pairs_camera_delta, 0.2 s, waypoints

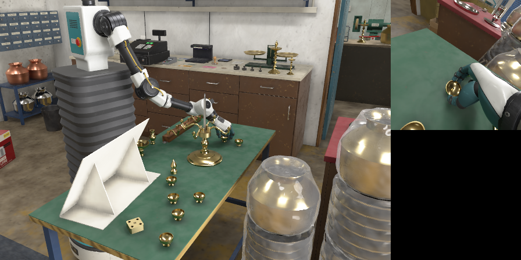R 162 36 1831, 8 81 58, 96 10 -28, 38, tips 15 19 124, 24 72 125, 6 72 125, -10 40 63, -21 39 56. Base. Camera 740, -1 -93 -37

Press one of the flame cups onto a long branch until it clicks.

position x=+0 y=-5 z=-2 grip=-15 thumb thumb_x=+1 thumb_y=+21 thumb_z=-4 index index_x=-1 index_y=-12 index_z=-2 middle middle_x=+0 middle_y=-11 middle_z=-3 ring ring_x=+0 ring_y=+0 ring_z=-3 little little_x=+0 little_y=+1 little_z=-2 | base forward=+0 left=+0 turn_left=+0.0
